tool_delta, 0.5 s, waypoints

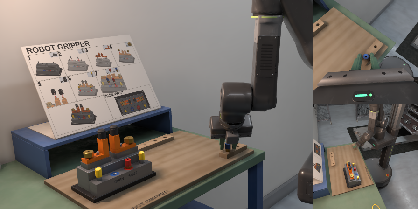R 187 401 1045, 3 79 61, 100 0 -4, 25. Base. Camera 1308, -2 25 97, 100 6 0

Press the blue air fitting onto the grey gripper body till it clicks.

R505499493500500500475 B500500500
